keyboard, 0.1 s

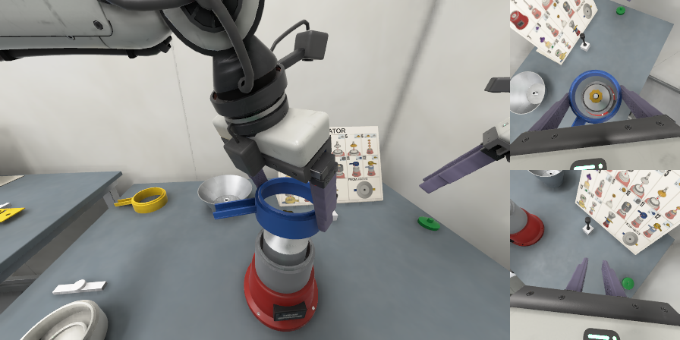R 418 216 344, -30 89 34, 77 1 64, 34. L 59 179 230, 33 89 31, 68 0 -74, 115. Base. Camera 1207, 0 46 89, 100 0 0

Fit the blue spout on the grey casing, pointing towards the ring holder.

R> d22 w11 e1 L> x6
